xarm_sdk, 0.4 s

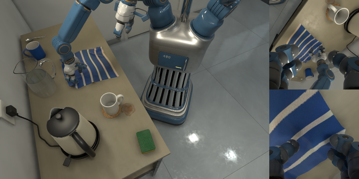R 502 -486 846, 0 0 -100, 100 2 0, 48, tips 0 -36 116, 15 35 117, -15 35 117. L 423 -209 1146, 20 -24 -95, 98 3 20, 46, tips 0 35 116, 16 -34 117, -15 -33 118. Camera 951 52 1584, -51 -22 -83, -33 94 -4
right.set_servo_cartesian([501.9, -486.5, 845.9, -180.0, 0.1, 91.1])
right.set_gripper_position(357)
right.move_thumb(0.0, -36.2, 115.9)
right.move_index(15.4, 34.5, 117.2)
right.move_middle(-15.0, 34.6, 117.5)
left.set_servo_cartesian([422.9, -208.6, 1146.0, 168.1, 14.0, 89.0])
left.set_gripper_position(338)
left.move_thumb(0.0, 34.6, 115.5)
left.move_index(15.6, -33.8, 117.5)
left.move_middle(-15.4, -33.2, 117.5)

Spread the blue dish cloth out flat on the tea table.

right.set_servo_cartesian([503.4, -488.8, 820.4, -180.0, 0.2, 91.2])
right.set_gripper_position(361)
right.move_thumb(0.0, -36.6, 115.5)
right.move_index(15.4, 34.9, 116.9)
right.move_middle(-15.0, 34.2, 117.5)
left.set_servo_cartesian([422.9, -208.7, 1145.9, 168.1, 14.0, 88.9])
left.set_gripper_position(336)
left.move_thumb(0.0, 34.9, 115.4)
left.move_index(15.6, -33.9, 117.5)
left.move_middle(-15.4, -33.2, 117.7)
